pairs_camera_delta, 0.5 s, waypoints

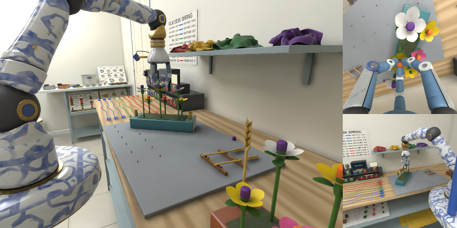R -51 -122 834, 2 96 27, 54 -24 81, 9, tips 0 -12 146, 10 6 146, -12 6 146. Base. Camera 323, -3 -96 -28

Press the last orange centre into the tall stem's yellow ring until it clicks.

position x=+0 y=-5 z=-2 grip=+5 thumb thumb_x=+0 thumb_y=-3 thumb_z=+1 index index_x=+3 index_y=+1 index_z=+1 middle middle_x=-3 middle_y=+1 middle_z=+0 | base forward=+0 left=+0 turn_left=+0.0
